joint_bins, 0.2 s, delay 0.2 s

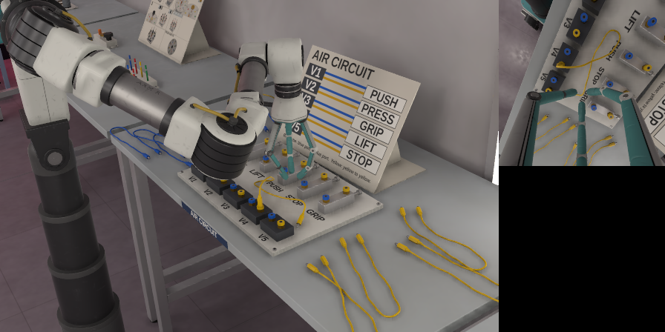R joints 53 46 -64 114 66 -98 53, 517 -205 119, 0 -1 -100, 99 13 0, 24, tips 0 -18 199, 16 9 200, -16 9 199. Torso joints 519. Base. Camera -86 -1457 902, 32 82 -48, 91 -40 -7

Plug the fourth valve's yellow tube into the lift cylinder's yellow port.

133 124 123 122 129 118 153 35 128 128 128 128 128 128 128 128 128 128 128 128 128
